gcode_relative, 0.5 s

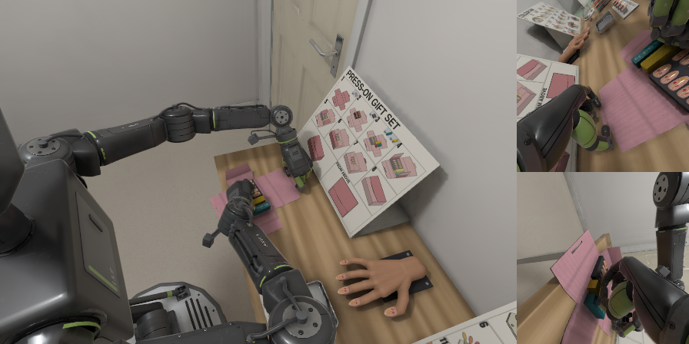R 449 105 819, 57 12 -81, -7 99 10, 0, tips 17 41 104, 20 51 105, 7 45 63, -10 43 56, -22 42 51. L 611 125 797, 7 -1 -100, -1 100 -1, 24, tips 16 -20 106, 16 -74 107, 7 -44 74, -10 -40 66, -21 -39 60. Base. Camera 265 -346 1548, 27 58 -77, 90 -44 -2

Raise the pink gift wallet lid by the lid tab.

T1 G91 G1 X-0.4 Y0.1 Z0.2
T2 G91 G1 X0.0 Y0.2 Z-3.5 A0.0 B0.0 C0.0 S18.0
T2 M100 (thumb) 0.5 -4.9 -0.2
T2 M100 (index) 0.4 4.4 0.0
